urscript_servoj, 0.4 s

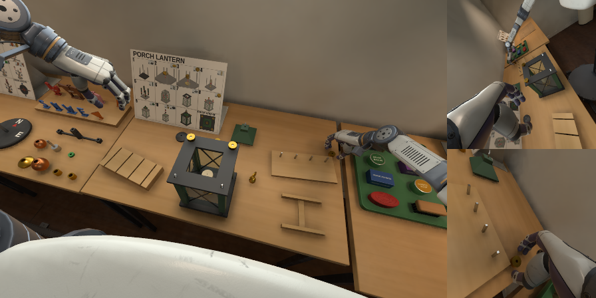R joints 59 39 -81 48 109 -37 -50, 670 -319 786, 0 0 -100, 77 63 0, 42, tips 15 19 124, 23 75 125, 6 75 125, -10 40 66, -21 39 59. L joints 79 88 -71 103 123 -80 -61, 425 394 1107, 0 0 -100, -25 97 0, 44, tips 15 -17 124, 24 -77 125, 6 -76 125, -10 -40 66, -21 -39 59. Torso joints 754. Base. Head 14 55. Camera 120 17 1455, 56 14 -82, 24 -97 0
servoj([1.0284, 0.6816, -1.4130, 0.8369, 1.9045, -0.6395, -0.8674]) # right
rq_move(145) # right
set_thumb([0.015, 0.019, 0.124]) # right
set_index([0.023, 0.075, 0.125]) # right
set_middle([0.006, 0.075, 0.125]) # right
set_ring([-0.010, 0.040, 0.066]) # right
set_little([-0.021, 0.039, 0.059]) # right
servoj([1.3798, 1.5286, -1.2312, 1.7993, 2.1546, -1.3909, -1.0585]) # left
rq_move(139) # left
set_thumb([0.015, -0.017, 0.124]) # left
set_index([0.024, -0.077, 0.125]) # left
set_middle([0.006, -0.076, 0.125]) # left
set_ring([-0.010, -0.040, 0.066]) # left
set_little([-0.021, -0.039, 0.059]) # left
set_torso([0.754])
set_base([0.000, 0.000, 0.0000])
set_head([0.2398, 0.9610])

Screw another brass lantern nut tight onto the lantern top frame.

servoj([1.0108, 0.6632, -1.3985, 0.8056, 1.9125, -0.6354, -0.8970]) # right
rq_move(144) # right
set_index([0.024, 0.075, 0.125]) # right
set_middle([0.006, 0.076, 0.125]) # right
set_ring([-0.010, 0.040, 0.065]) # right
set_ring([-0.010, -0.040, 0.065]) # left
set_little([-0.021, -0.040, 0.059]) # left
set_base([0.000, 0.000, -0.0001])
